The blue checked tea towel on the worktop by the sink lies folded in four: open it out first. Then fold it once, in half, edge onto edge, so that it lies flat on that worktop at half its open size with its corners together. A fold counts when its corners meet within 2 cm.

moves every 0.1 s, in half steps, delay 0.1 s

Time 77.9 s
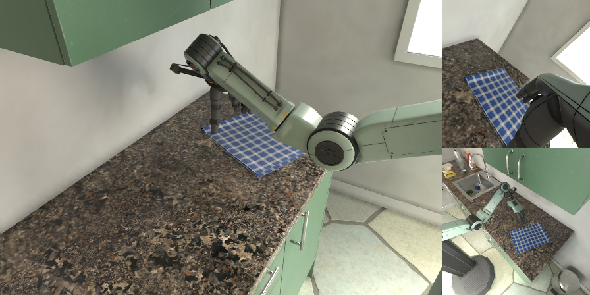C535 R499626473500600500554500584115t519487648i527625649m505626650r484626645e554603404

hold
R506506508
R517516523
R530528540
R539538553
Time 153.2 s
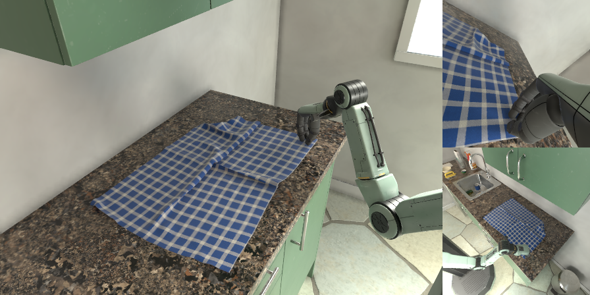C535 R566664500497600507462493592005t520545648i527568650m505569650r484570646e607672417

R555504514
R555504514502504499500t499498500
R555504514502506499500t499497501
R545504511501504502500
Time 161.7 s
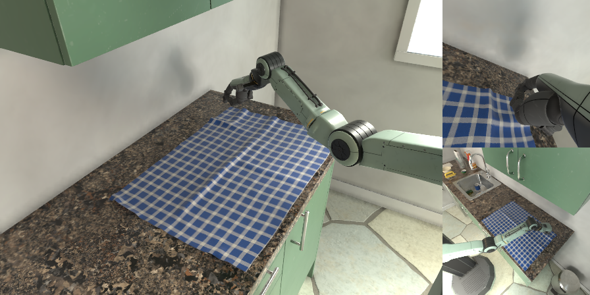C535 R511653535495599510453489587000t541593613i537632646m507548577r487545571e578629438

R512476462493492498500
R508482474494494499500
R505490484496496498500
hold
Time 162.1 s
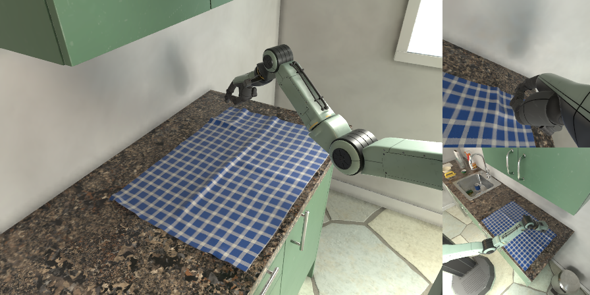C535 R514648526496600507446492584000t541593613i537632646m507548577r487545571e579633436

hold
hold
Rt500498503i499499500m500500501
Rt499482518i497498501m500497513r500498506
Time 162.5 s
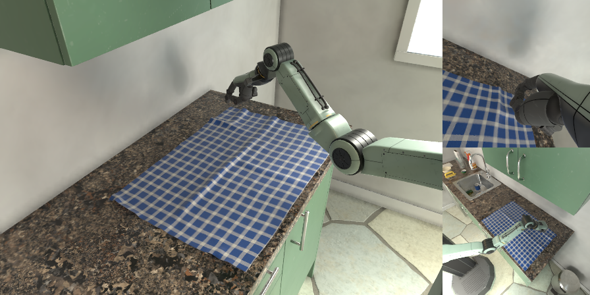C535 R514647525496600506446493584000t541593613i537632646m507548577r487545571e579633436

Rt492448536i493496503m500512548r499499532
Rt485417534i492493504m499550568r498524564
Rt484421518i493495502m499576555r497565567
Rt485443500m499565525r498572542
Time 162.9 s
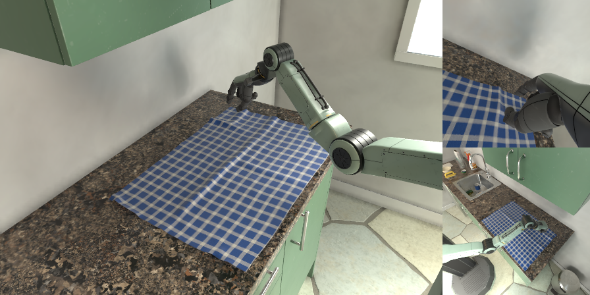C535 R514647525496600506446493584027t535547648i531629648m507558625r486543605e579633436

Rt491469495r499552512
Rm499512499r500522499
Rr500515498
R498498497t499504501i500501500m500498500r500502499
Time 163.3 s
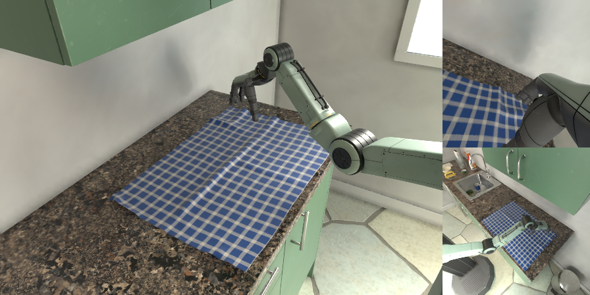C535 R514647525496600506446493584114t520489648i527621650m505623650r484616647e579633436

R485500489500496500500t500509501i500498499m500492500r500495499
R467502479500492500500t500512501i500494499m500489500r500489500
R446502467499488498500t500512500i500491499m500489500r500490500
R432502458499484498500t500510500i500491500m500489501r500490500
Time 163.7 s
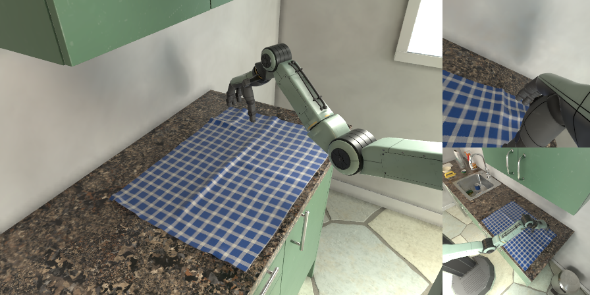C535 R511647523496600506443493582102t520496649i527617650m505617649r484615645e578632435

R426502453499480498500t500510499i500490500m500489500r500489500
R426502453499480498500t500510500i500490500m500489500r500489500
R427502454499482498500t500511500i500489500m500489500r500489500
R427502454497482500500t500511500i500489500m500489500r500489500
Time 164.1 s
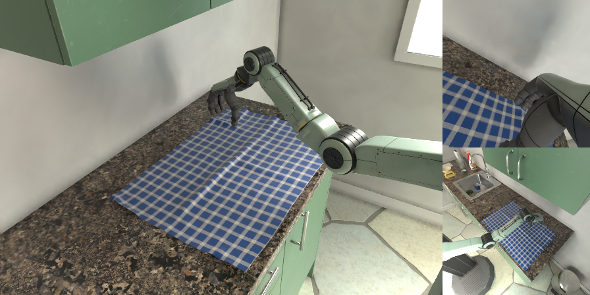C535 R495648513498600504432496574076t520509648i527605650m505604650r484602646e570628432

R426502453497482500500t500509500i500489500m500495500r500495500
R427504454497482500500t500502500i500495500m500495500r500496500
R427510457500480500500t500502500i500496500m500497500
R430518462500480500500i500499500m500499500
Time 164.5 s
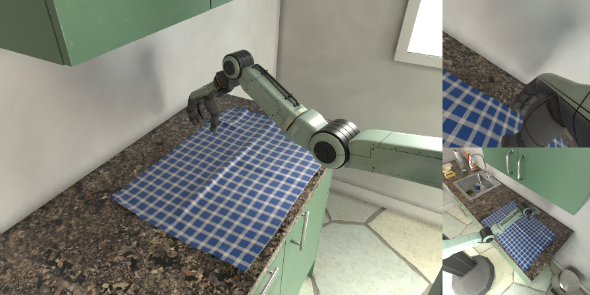C535 R478649503499600501423498564055t520520649i527592650m505594650r484593646e563620429

R448532476t500509499i500494499m500498499
R468540494t500501500i501500500m500499500
R482538503t500504500i500497500m500497500
R492526506t500497501i500502501m500500501
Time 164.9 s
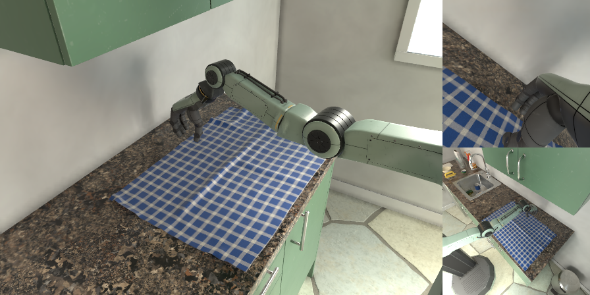C535 R466656497500600501417499556047t520524648i527588649m505591649r484592646e558610426

R498512504t500498500
Ri500502500m500501500
R500502500
hold
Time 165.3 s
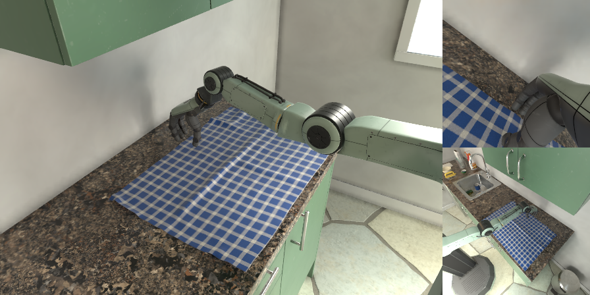C535 R465659498499600501418499557050t520522649i527590650m505591650r484592646e557609426

hold
R500504500
R500512500
R499518498500498500500
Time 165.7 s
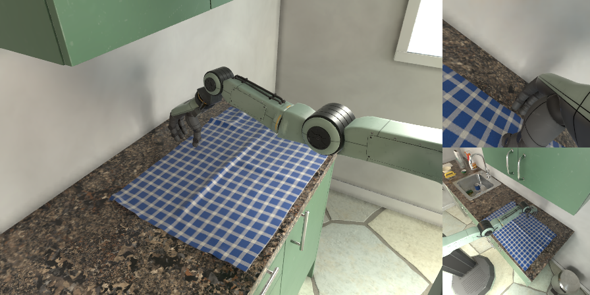C535 R465660498499600501418498557051t520521649i527591650m505591650r484592646e557609426

R500518497
R499514498
R500510500
R500504500
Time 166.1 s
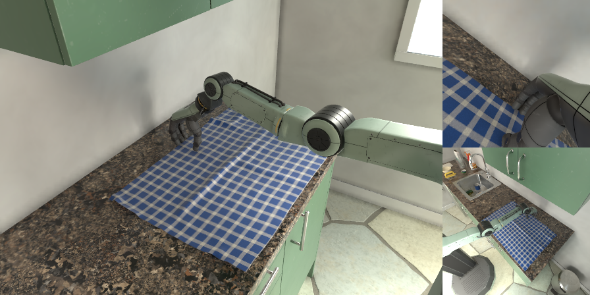C535 R465664497499600501417498556051t520521649i527591650m505591650r484592646e557610426

hold
hold
hold
R502502499
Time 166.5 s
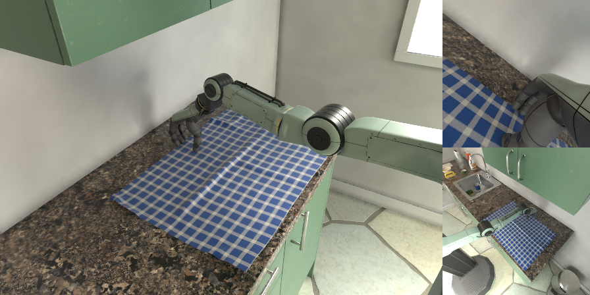C535 R465664497499600501417498556051t520521648i527591650m505591650r484592646e557609426

R502504499
R500504500
Rr500497500
R500506500t500507499i500496499m500498499r500494500
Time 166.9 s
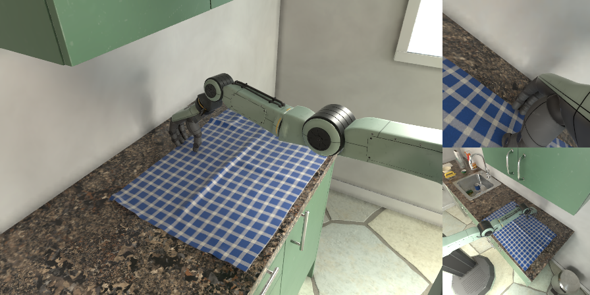C535 R465664497499600501417498556050t520522648i527591650m505591650r484591646e557610426

Rt501515498i500492499m500496499
Rt501521496i500489498m500494499
Rt502527493i500485497m500492498r500498500
Rt502520495i500488498m500492499r500496500
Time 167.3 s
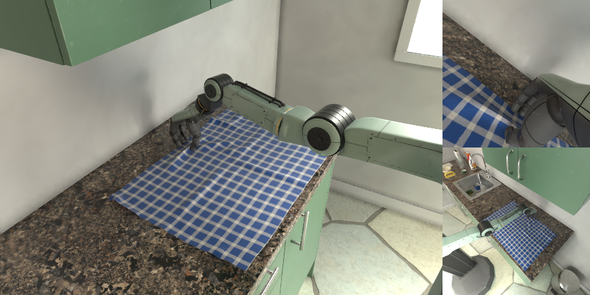C535 R465665497499600501417498556028t520537646i527582648m505586649r484586646e557610426

Rt501508499i500493500m500494500r500495500
R500502500t499496503i500500501r500494500
R500504500t499491504m500498501r500494500
Rt499491503i500502501r500494500
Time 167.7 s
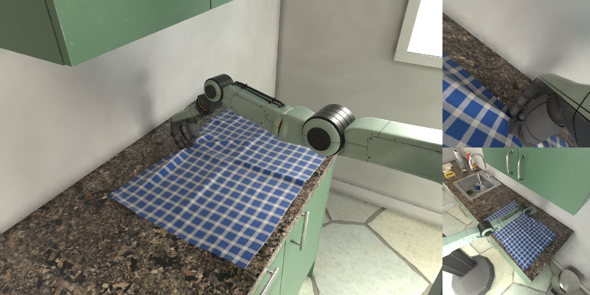C535 R465665497499600501417498556009t521548644i527573648m505579648r484580646e557610426

Rt499493502i500503501m500499501
R502506499t499494502i500503502r500497500
Rt499495502m500501501r500499500
Rt499492502i500505501m500503501r499503500
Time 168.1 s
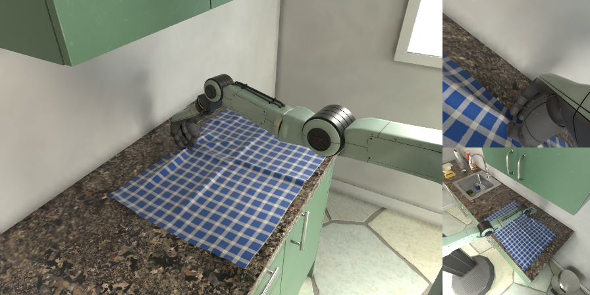C535 R465665497498600502417498556015t520542647i527574649m505578649r484574646e557610426

Rt499489502i500507501m500504501r500508500
Rt499488502i500508501m500505501r500508500
Rt500488502i500507501
Rt500490502m500503501
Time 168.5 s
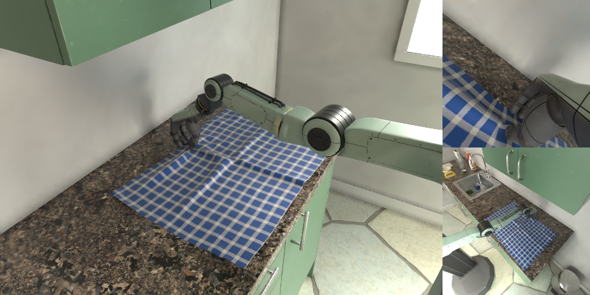C535 R465664497498600501417498556027t519535648i527581650m505582650r484582646e557610426

Rt500491501i501503500m500502500
R500508500t500491501
Rt500499500i500496500m500497500r500498500
Rt500507499i500497499m500498499r500495500
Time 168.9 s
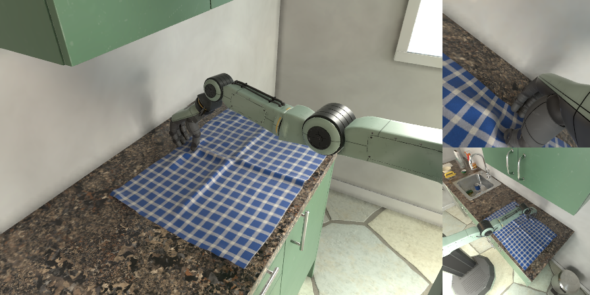C535 R465664497499600501417498556036t519529649i528584650m505584650r484583646e557609426

Rt501517497i499492499m500495499
Rt502525493i499489497m500494498
R498506501t503529490i499486496m500493497
Ri500488496m500493498r500498500
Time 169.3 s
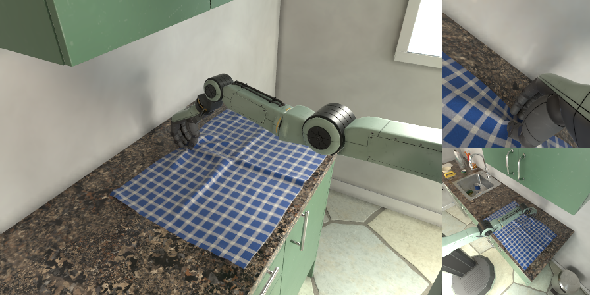C535 R465665497499600501417498556009t521548644i527574648m505577648r484578646e557609426

Rt502512496i500492498m500494499r500497500
R502502499i500493498r500497500
R500504500t501507498i500492498m500497500r500497500
Rt500504499i500493498r500496500
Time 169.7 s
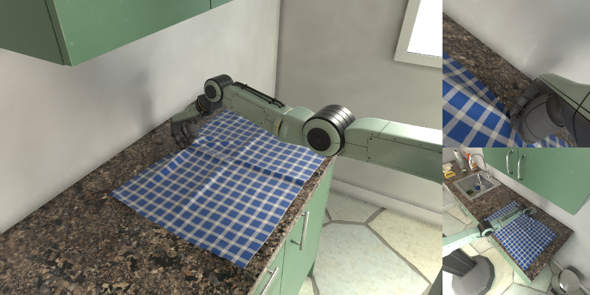C535 R465665497499600501417498556000t521558642i527570647m505571647r484575646e557610426

Rt500501501i500495500m500499501
R502506499t500497502i500498500m500501501r500497500
Rt500500501i500496500m500500501r500498500
Rm500499500r500497500
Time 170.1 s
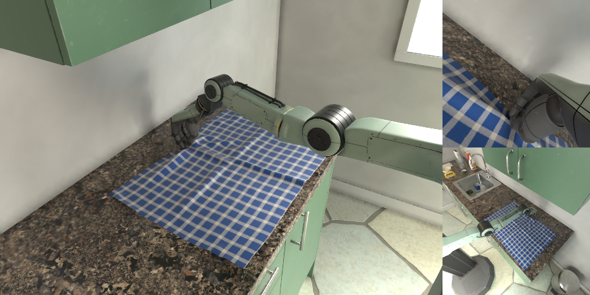C535 R465665497498600501417498556000t521555644i527569648m505570648r484571646e557610426

Rt501509497i500492498m500496500
Rt502513495i500490497m500495499
Rt502516493i500488496m500495499r500499500
Rt502516492i499486495m500496498r500498500
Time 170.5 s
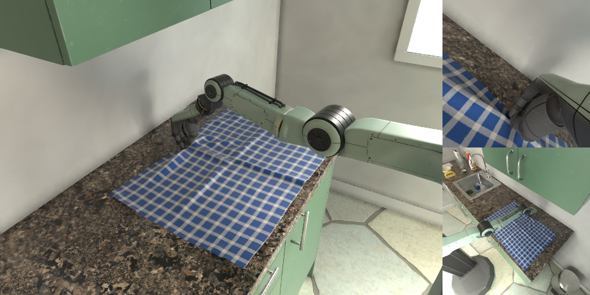C535 R465665498498600502417498556000t521557644i527569648m505566647r484569646e557610426

Rm500496499
Rt503516493i499485495r500498500
hold
Rt503517492i500484494m501497498r500498500
Rm501496499
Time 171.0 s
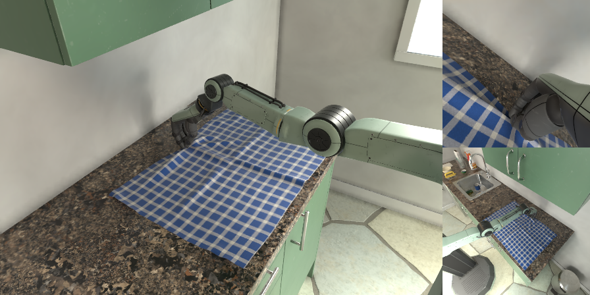C535 R465665498498600502417498556000t520558644i527569649m505564647r484566646e557610426

Rt503518492
Ri499484494m500496499
Rr500499500
Rt503518491i498483494m500496498
R498502501500500500500i498482493r500498500
R495498504504502505500m500495498
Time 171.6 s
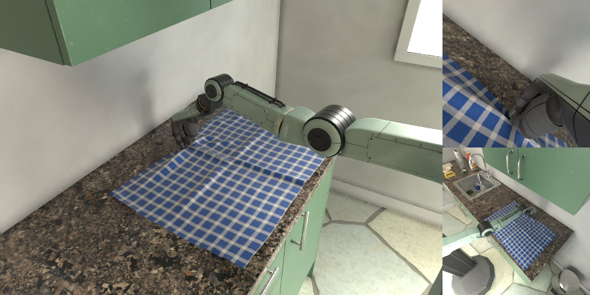C535 R465664498498600501417498556000t520559644i527569650m506563648r484564646e557610426

R492494506507504510500t503519491
R487494509508502514500
R482492513510500517500
R485494513511500515500i500481493
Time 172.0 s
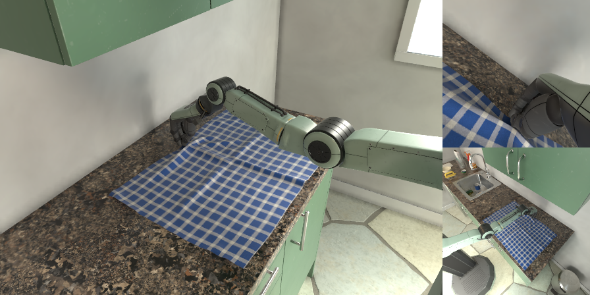C535 R462663500490599507419488557000t520559645i527569650m505563648r484563646e559618425

R488498511507500510500t503519490r500499500
R492500506504500505500
Rt503519490i498481492m501495498
Ri497481492
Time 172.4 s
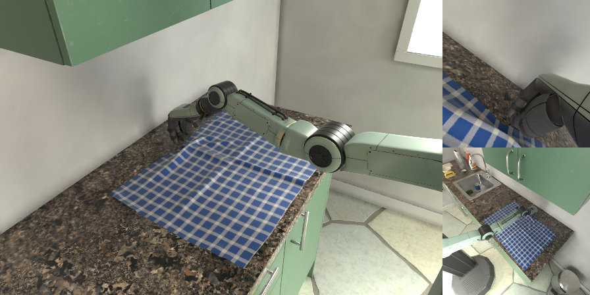C535 R459663502484598511420480556000t520560644i529568650m505562648r484562646e559620425

hold
R502496499499500498500t502513492i498486494m500499498r499503500
R503488498498500497500t500492500i500501499m499509501r499513501
R508480494495500494500t500475503i501517501m499523503r500519501
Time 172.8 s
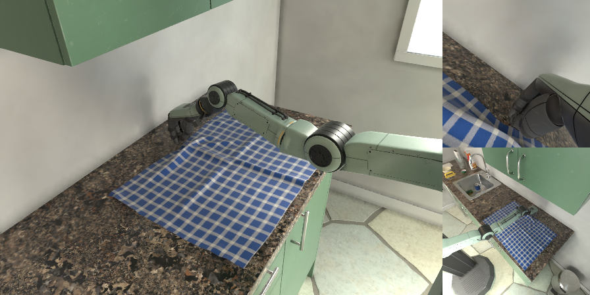C535 R460662502485598511420481556000t520559644i528569650m506563648r484563646e559620425

R512474489493500490500t499466504i501516501m499519502r500522500
R512476489491500487500t499471503i500517501m500516501r501514499
R511486487491500484500r500508499
R511490487492500486500t500495500
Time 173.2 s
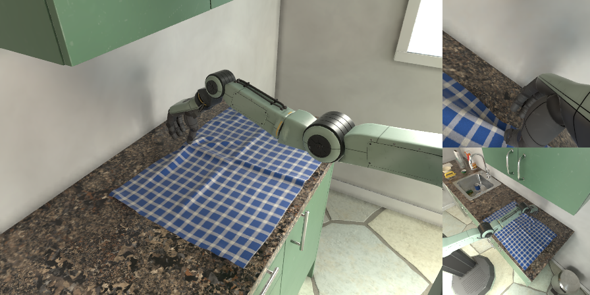C535 R462658499492600505418491557040t519527648i528586651m505585650r484586646e558614426

R509494489493500490500t500499501i500501500
hold
R503498498499500498500i500499500
Rt500501500i499499499
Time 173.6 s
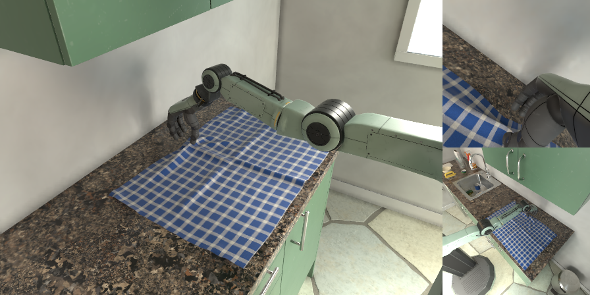C535 R464657497498600501418498557045t519524649i528588651m505587650r484588645e556606426

hold
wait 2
R500506500
R500514500
R500522500
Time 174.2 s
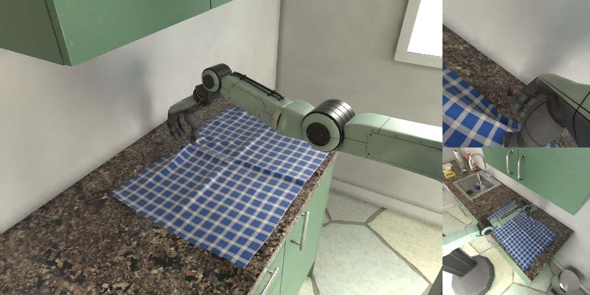C535 R464657497499600501418498557044t519524648i527587650m505587650r484588645e556606426

R500526500
R500524500
R500518500
R500510500
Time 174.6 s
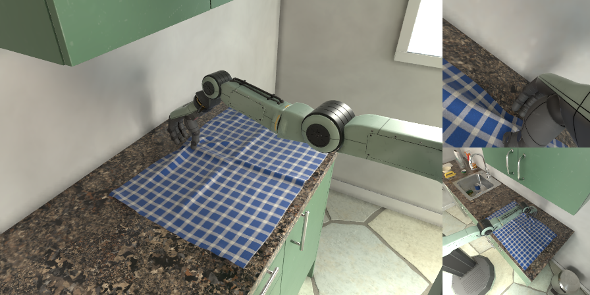C535 R464663497499600501418498557044t519524648i527587650m505587650r484588645e557607426

hold
hold
Rm500499500
R502502499t500502500r500497500
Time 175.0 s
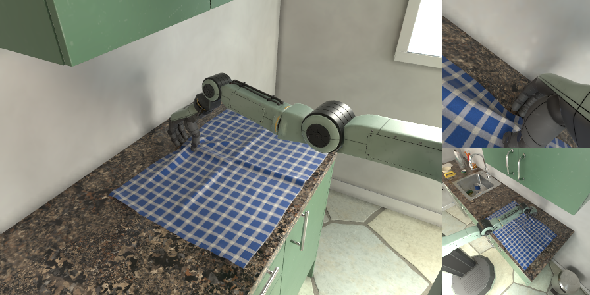C535 R464664497499600501418498557044t519524648i527587650m505587650r484588645e557607426

R502504499t501505500i500497500m500498500r500494500
R502504499499500498500t501500500i501500500m500499500r500498500
Rt501505499i500497499m500498499r500497500
Rt501512498i500494499m500495499r500497500
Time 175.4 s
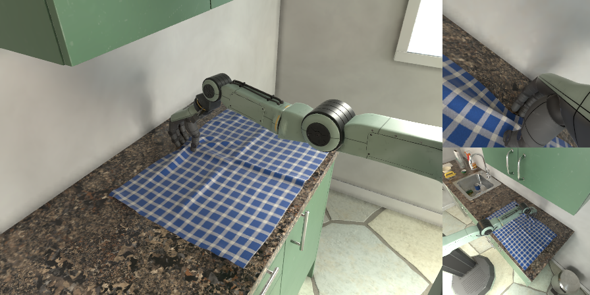C535 R464664497499600501418499557040t520527648i527586650m505586650r484584645e556606426

R502500499t501519496i500489498m500493498
R503500498t502526493i500485497m500492498r500497500
R505500496501500502500t502523493i500486497m500491498r500496500
R506500495502500503500t501514496r500495500
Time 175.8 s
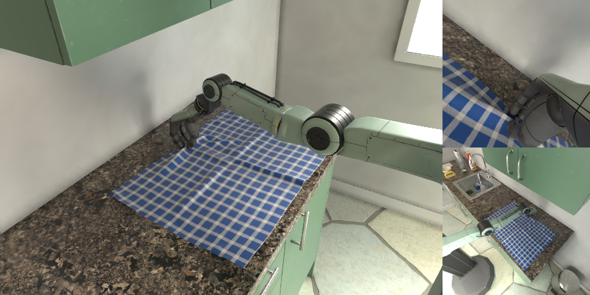C535 R465664497499600501418499557007t521549643i527573647m505578648r484580645e557609426

R506502495502500503500t500505499i500495499m500494499r500494500
R506500495502500503500t500501500m500496500r500495500
R506500495502500503500t500501501i500496500r500495500
R508500497502500503500i499496500m500498501r500496500
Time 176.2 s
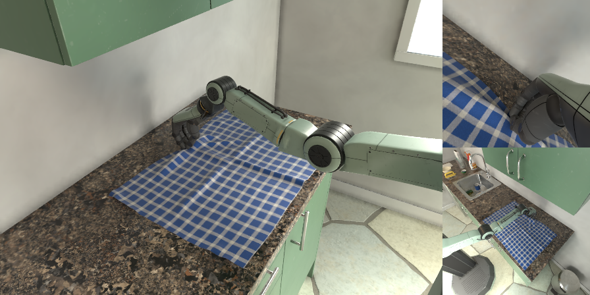C535 R466664496496600503418495557000t521555642i527569647m505571647r484574645e559620424

R508500497t500505499i499493499m500497500r500496500
R506500495501500502500t501507498i499492498m500495500r500496500
R505500496t501510496i500490497m501495499
R505500496500500503500t501511495i500489496m501495499r500497500
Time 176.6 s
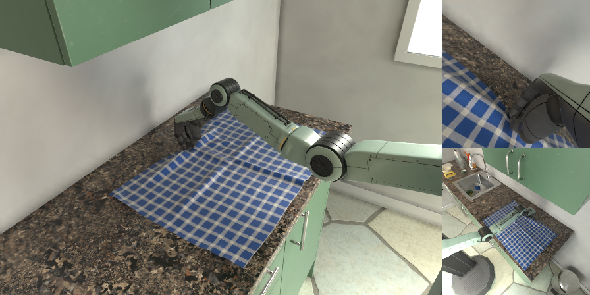C535 R467664495494600504418493557000t521555643i526568648m505567647r484569646e560626423

R506500495501500504500t502513494i500487495m500496498r500497500
R506500495t502515494i500486495m500496499
R505500496t502515493m500496499
Rt502515493i499485494r500499500
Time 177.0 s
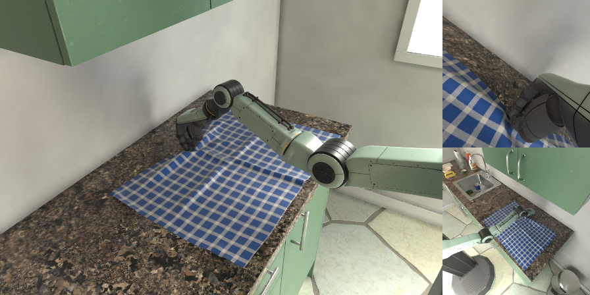C535 R468664494492600505419491557000t521557643i528568649m505563647r484565646e562631422

R502500499t502516493i498484494m500496499r500498500
hold
hold
Rt503517492i500482493m500495498r500499500
Rr500499500
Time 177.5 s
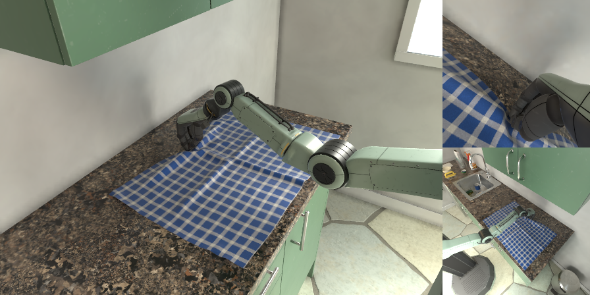C535 R468665494493600505419491557000t520557644i526568649m505562647r484563646e562631422

hold
Rt503518491r500499500
R498498501
R491492504499500498500
R483484510
R471486518505500506500
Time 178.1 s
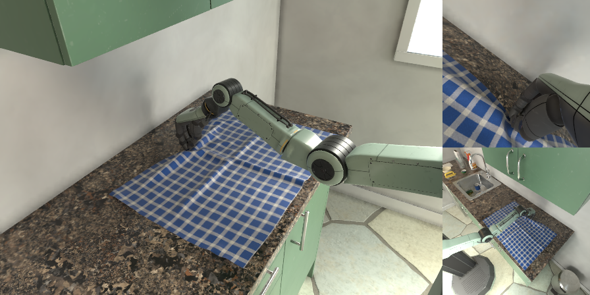C535 R467663495493600504418492557000t520557644i527568649m505561647r484562646e561629423

R464492526509500513500
R466496525511500515500t499489505i501500501m500503503r500498500
R481496514t499492505i501497501m500500503r500496500
R492500503t499494504i500496500m500500502r500499500
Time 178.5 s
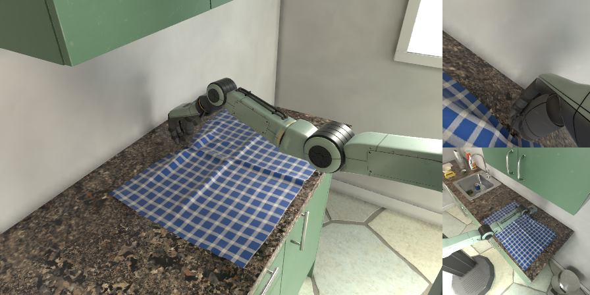C535 R460662500486599510419483557000t520554646i527568650m505562649r484561646e559620424

Ri500494499r500502500
Rt502512496i499492497m501496498
Rt503521491i499487495m501494497
R502496499t502513494i499495497m500500498r500506501
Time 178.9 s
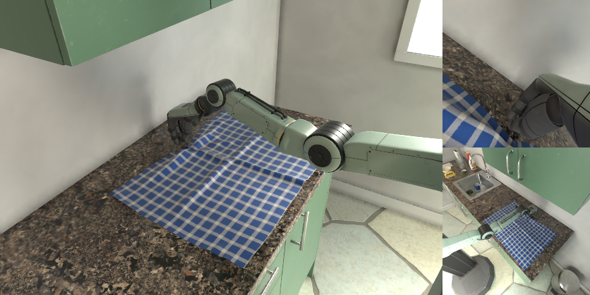C535 R459662500485598510419482556000t519551648i527564650m505561649r484562646e559620424

R505490496499500498500t501490500i500510500m499515501r499517501
R506484495499498498500t501474502i500525502m500529502r500531501
R511478495499498498500t501468502i501529501m500531501r501524500
R515478494498498497500t499472501i500523500r501513499
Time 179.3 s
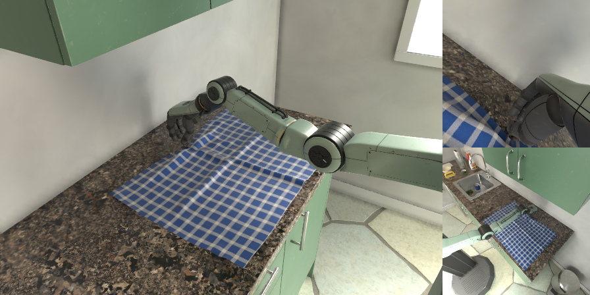C535 R460659499486599509419483556024t520538649i527580651m505580651r483585647e559620424

R519482491496498495500t499485500m500510499r500507498
R520488490494498492500
R522492489493500488500t500498500
R522494489492500486500
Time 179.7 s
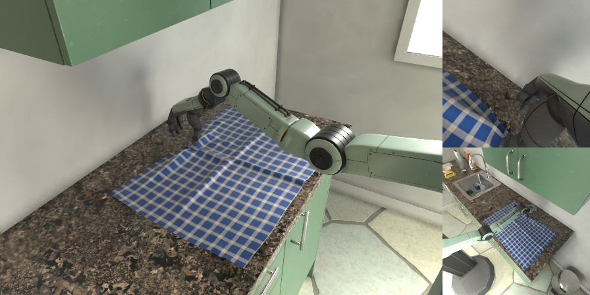C535 R465656497491599506418489555060t519517649i527596650m505596650r484595645e560622425

R523496488492500489500
R525498490492500489500
R523502491491500487500
R521508492492500489500
